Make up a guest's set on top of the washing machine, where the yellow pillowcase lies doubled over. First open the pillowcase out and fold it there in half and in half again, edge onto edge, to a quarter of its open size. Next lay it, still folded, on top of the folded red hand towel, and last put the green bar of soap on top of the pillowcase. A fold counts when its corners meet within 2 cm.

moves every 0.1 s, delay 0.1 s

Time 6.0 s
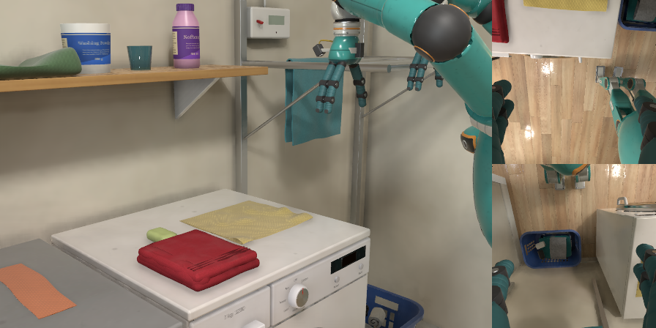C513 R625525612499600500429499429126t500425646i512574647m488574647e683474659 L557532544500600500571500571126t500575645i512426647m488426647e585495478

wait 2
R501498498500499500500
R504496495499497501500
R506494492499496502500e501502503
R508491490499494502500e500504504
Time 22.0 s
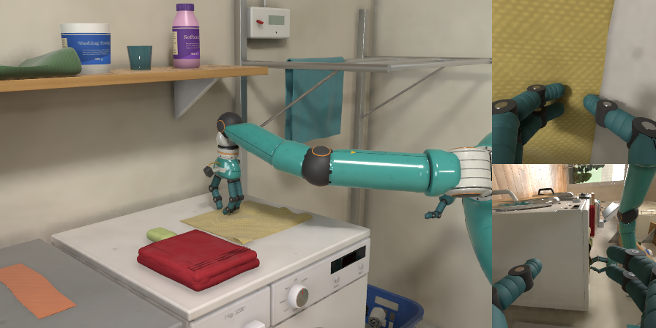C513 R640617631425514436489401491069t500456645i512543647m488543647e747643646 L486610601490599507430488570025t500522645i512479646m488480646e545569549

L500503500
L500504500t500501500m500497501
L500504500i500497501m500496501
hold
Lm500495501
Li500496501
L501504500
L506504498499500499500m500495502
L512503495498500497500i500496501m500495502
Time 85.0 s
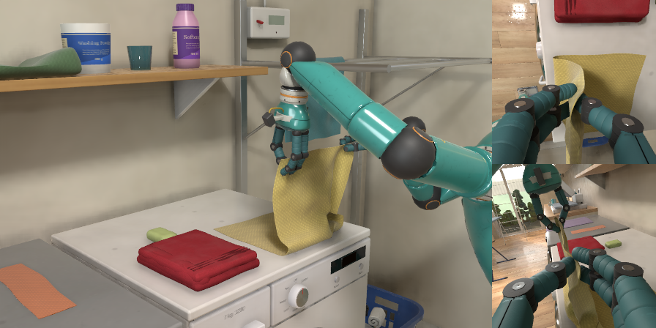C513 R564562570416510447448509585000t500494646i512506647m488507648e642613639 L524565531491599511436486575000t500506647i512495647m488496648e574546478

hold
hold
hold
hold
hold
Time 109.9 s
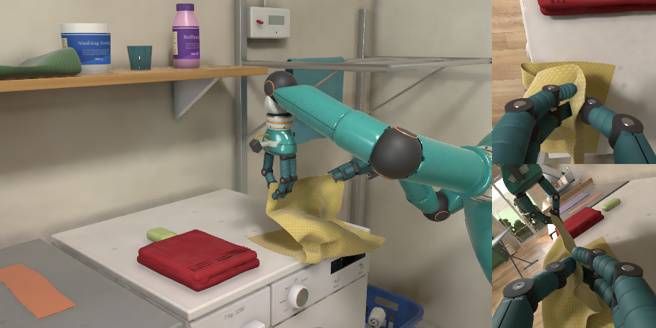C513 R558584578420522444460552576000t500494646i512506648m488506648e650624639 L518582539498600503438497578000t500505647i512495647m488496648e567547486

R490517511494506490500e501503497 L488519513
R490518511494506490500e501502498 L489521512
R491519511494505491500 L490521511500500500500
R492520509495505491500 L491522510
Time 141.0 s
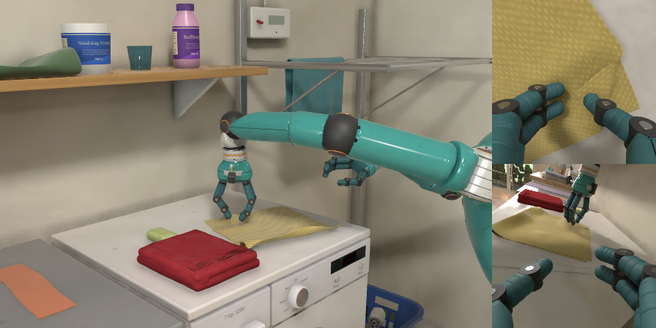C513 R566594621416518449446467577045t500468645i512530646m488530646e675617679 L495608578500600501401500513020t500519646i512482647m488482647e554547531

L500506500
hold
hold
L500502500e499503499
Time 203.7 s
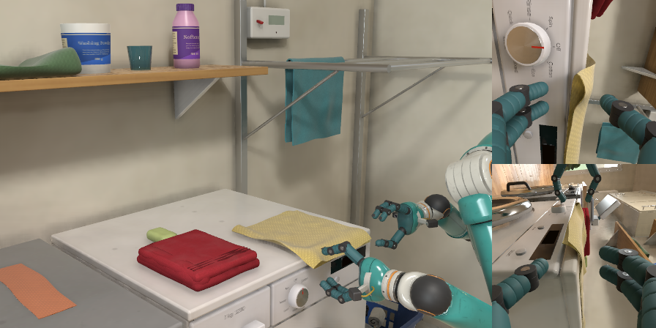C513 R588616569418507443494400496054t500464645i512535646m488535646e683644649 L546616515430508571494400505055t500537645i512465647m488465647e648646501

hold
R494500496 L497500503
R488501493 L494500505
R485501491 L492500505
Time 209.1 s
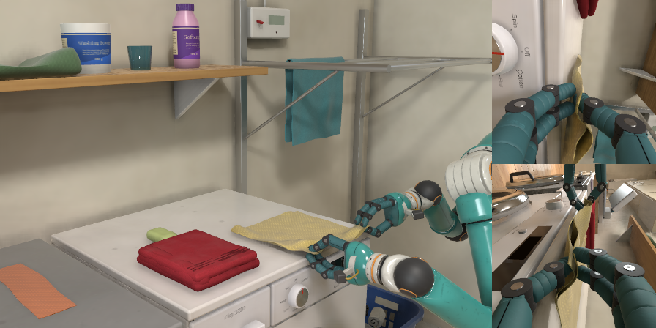C513 R574609559416519449484402490000t500492646i512506647m488507648e664638636 L540609520430508571494400506000t500508647i512494648m488494648e640646498

hold
hold
Ri500488495
hold
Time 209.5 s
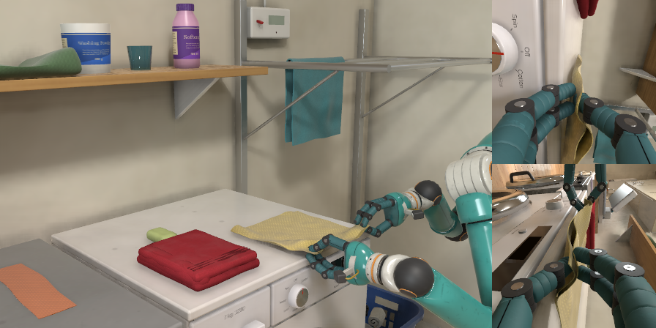C513 R574609559416519449484402490000t500492646i512506647m488507648e664638636 L540609520430508571494400506000t500508647i512494648m488494648e640646498

hold
hold
hold
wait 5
R499496501493500496500 L498494501495500495500
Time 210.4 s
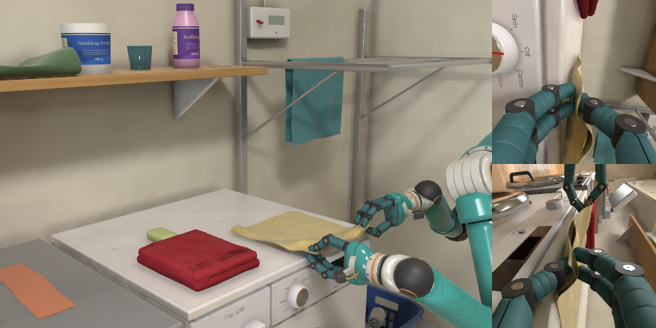C513 R574609559416519449484402490000t500493646i512506647m488507648e664638636 L540609520430508571494400506000t500508647i512494648m488494648e640646498

R498492502486501493500 L496488502490500491500
R498491503484502493500 L495486503488500489500e480480463
R498491504484502493500 L495486503488500489500e476477464
R497491505484502492500 L494485504488499489500
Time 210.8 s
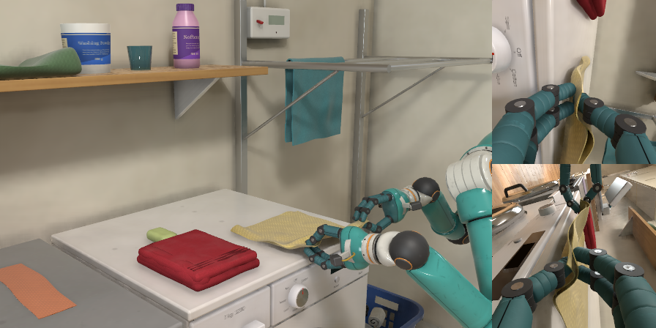C513 R573605560417517447473405512000t500493646i512506647m488507648e666640631 L538604521434530569479405521000t500508647i512494648m488494648e632638483

R496490505484502493500 L494486505489499489500
R496490505484501493500 L493486506489500489500
R496490505484501492500 L492485507488500489500
R495489506484502491500 L492485508488500488500
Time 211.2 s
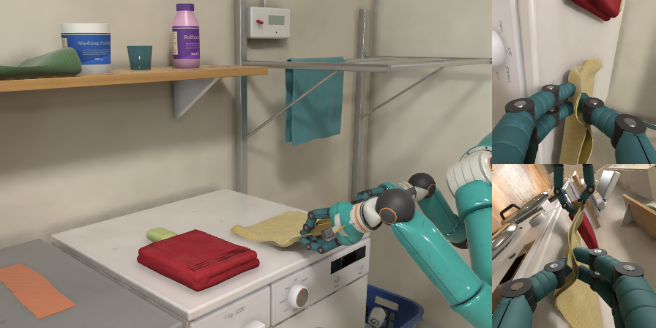C513 R571601562417514445462414535000t500493646i512506647m488507648e667641626 L535599524440552561463415537000t500508647i512494648m488494648e619622468

R494488507484502492500 L491485508488500488500
R493488508484501492500 L490485509487500489500
R492489510485501491500 L489486510487500489500
R492491510485502491500e494496498 L489487511488500488500m500514493
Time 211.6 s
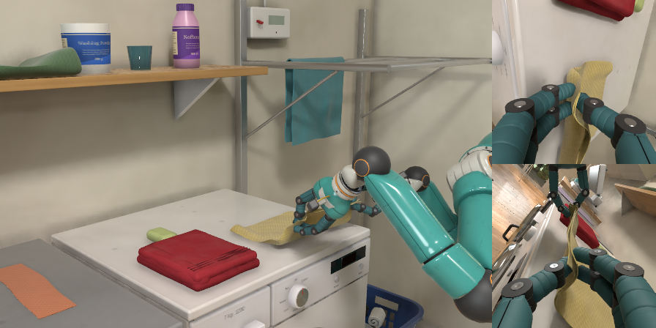C513 R568596565418512444453431554000t500493646i512506647m488507648e665640621 L531593528452572549449431552000t500508647i512494648m488494648e601601461

R492491509485502492500e493495505 L489489512488500488500
R491492511485502492500e492494508 L488491513488500489500
R490493511485502491500e492494508 L488492513489500490500
R489494511485503490500e492493508 L487492513489500490500
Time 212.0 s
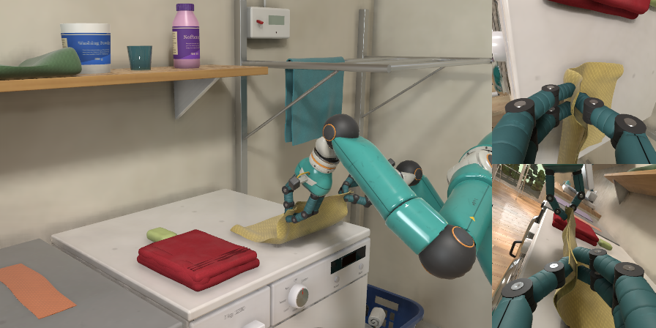C513 R564592570418510444447452570000t500493646i512506647m488507648e662637623 L527590533466587535439451562000t500507647i512494648m488494648e586582464

R489495512485503490500e492494507 L487493514489500490500
R488495513485502491500e493495503 L486494515490500491500
R488497513485502491500e494495503 L486495515490500491500
R488496513485503490500e494494505 L485496515490500491500
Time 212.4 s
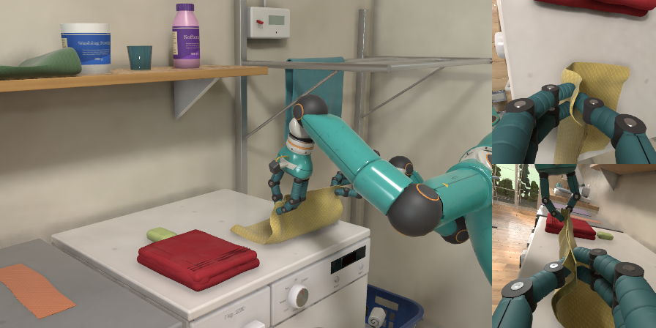C513 R559590575417510445444477580000t500493646i512506647m488507648e659635625 L521588539480596521433471568000t500507647i512494648m488494648e574566474

R488499514486503490500e494494503 L485497516490500491500
R487501514486503490500e494495503 L486500516492500493500
R487502514486504489500e494494505 L486503515494500495500
R487505514487504489500e494494503 L485505515495500495500
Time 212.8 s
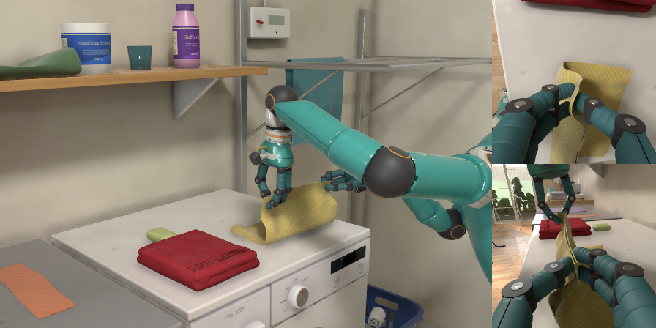C513 R553590581416512447447504585000t500493646i512506647m488507648e656632627 L515588545491599509430488571000t500507647i512494648m488494648e566554485

R487507514487504489500e495494504 L485506516495500495500
R486509515487504488500e495495507 L485508516495500496500
R487509515488504489500e495495505 L486509515496500497500
R492506509493502494500e497498501 L491506509497500498500
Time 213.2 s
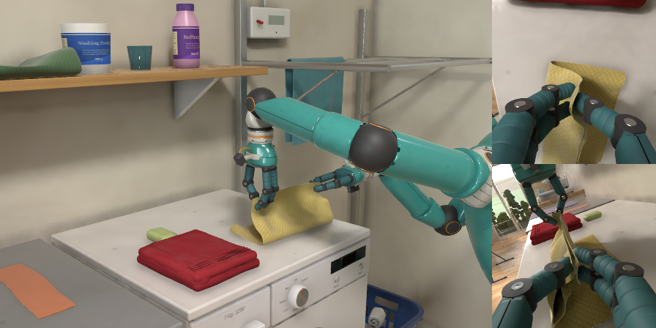C513 R547594587416517449455528584000t500493646i512506647m488507648e654630629 L509591551499600502430498571000t500507647i512494648m488494648e561546498

R498501503497501498500 L497502503
L500500500
hold
hold
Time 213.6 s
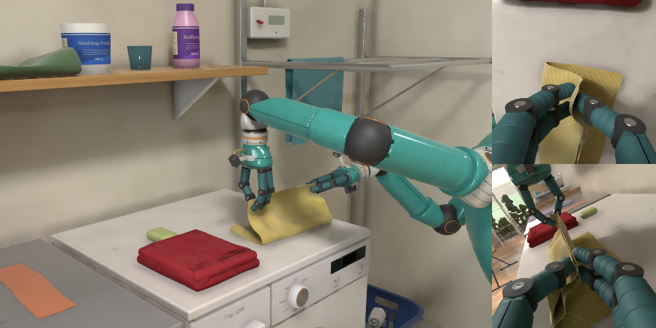C513 R547594588416517449456531584000t500494646i512506647m488507648e653630629 L508592552499600500430499571000t500507647i512494648m488494648e561545500

L500500500
R499501500 L499501501
R495504505501500499500 L495505506499502498500
R492508510 L491509511498503497500
R491510512501501499500 L489511513497503498500
R491510511501501498500 L490511512497503498500
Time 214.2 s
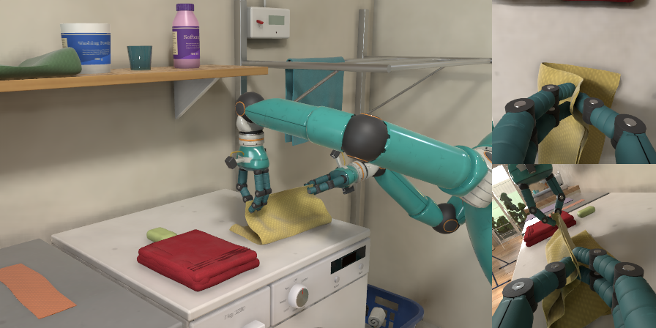C513 R544597590416519450456531585000t500494646i512506647m488507648e653629631 L505595555502600498432503573000t500507647i512494648m488494648e559543507

R492510509501501498500 L491511510497502497500
R493511508500501498500 L492511510497501497500
R494511507499502498500 L493512509497501498500
R495511506499502498500 L493512508496500498500
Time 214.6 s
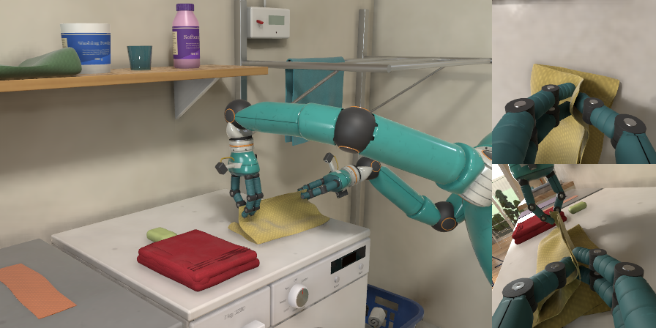C513 R541601594416522451459532585000t500494646i512506647m488507648e652629632 L501600560507600493434509575000t500507647i512494648m488494648e557542519

R496512505500501497500 L493511507496500497500
R497511505500501497500 L494510507496500497500
R498507503 L497507504498500498500
hold
